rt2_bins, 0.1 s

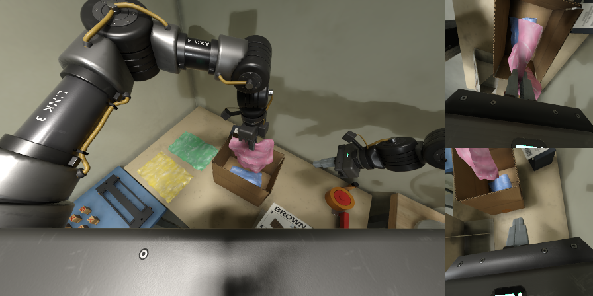R 388 -364 278, 29 50 -82, 87 -50 0, 0. L 427 -109 346, -9 -15 -98, 86 -51 0, 7. Base. Head 0 56. Camera 121 0 783, 56 0 -83, 0 -100 0

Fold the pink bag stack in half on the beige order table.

0 128 128 128 128 128 128 255 125 134 145 128 128 117 245 128 128 128 128 128
